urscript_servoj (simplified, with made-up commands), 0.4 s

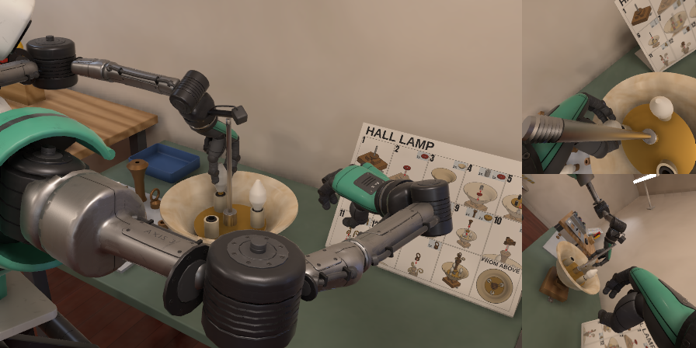R joints 83 83 -82 86 160 -69 -108, 491 -340 992, 34 47 -81, 0 86 50, 28, tips 15 25 124, 24 68 125, 6 69 125, -10 40 66, -21 39 60. L joints 95 19 -90 96 57 -90 90, 517 -16 928, -12 -1 -99, -97 -23 12, 27, tips 16 -25 125, 24 -66 126, 6 -67 125, -10 -43 56, -22 -42 51. Torso joints 237. Base. Camera -201 -813 1504, 64 61 -47, 69 -72 1
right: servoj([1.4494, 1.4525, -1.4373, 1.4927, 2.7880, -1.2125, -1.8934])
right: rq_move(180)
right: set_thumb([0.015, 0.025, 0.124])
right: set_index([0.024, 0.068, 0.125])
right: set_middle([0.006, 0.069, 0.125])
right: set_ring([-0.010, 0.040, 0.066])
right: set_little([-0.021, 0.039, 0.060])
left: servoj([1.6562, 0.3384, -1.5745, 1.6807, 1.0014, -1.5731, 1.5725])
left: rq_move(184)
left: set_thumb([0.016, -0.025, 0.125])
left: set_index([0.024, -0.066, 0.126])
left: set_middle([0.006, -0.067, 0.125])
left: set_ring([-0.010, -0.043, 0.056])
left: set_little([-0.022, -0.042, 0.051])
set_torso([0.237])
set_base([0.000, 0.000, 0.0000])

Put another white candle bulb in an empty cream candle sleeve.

right: servoj([1.4500, 1.4530, -1.4372, 1.4965, 2.7859, -1.2096, -1.8909])
right: rq_move(179)
right: set_index([0.024, 0.067, 0.125])
left: servoj([1.6181, 0.4355, -1.5053, 1.5953, 1.2985, -1.2674, 0.5517])
left: rq_move(222)
left: set_thumb([0.015, -0.038, 0.121])
left: set_index([0.023, -0.059, 0.123])
left: set_middle([0.006, -0.061, 0.123])
left: set_ring([-0.011, -0.043, 0.055])
left: set_little([-0.022, -0.042, 0.050])
set_base([0.000, 0.000, -0.0002])
